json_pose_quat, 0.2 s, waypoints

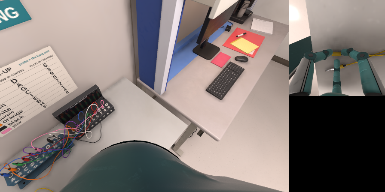R 11 292 890, 0 -1 -100, 98 18 0, 28, tips 0 -22 153, 19 11 152, -19 11 153. Base. Camera 100 -14 1689, 55 -11 -83, -20 -98 0
{"arm": {"position": [0.011, 0.292, 0.890], "rotation": [0.003, 0.640, 0.769, -0.003], "gripper": 0.028, "thumb": [0.000, -0.022, 0.153], "index": [0.019, 0.011, 0.152], "middle": [-0.019, 0.011, 0.153]}, "base": [0.000, 0.000, 0.000]}

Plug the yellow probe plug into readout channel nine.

{"arm": {"position": [0.011, 0.292, 0.873], "rotation": [0.001, 0.639, 0.769, -0.002], "gripper": 0.027, "thumb": [0.000, -0.021, 0.152], "middle": [-0.020, 0.011, 0.153]}}
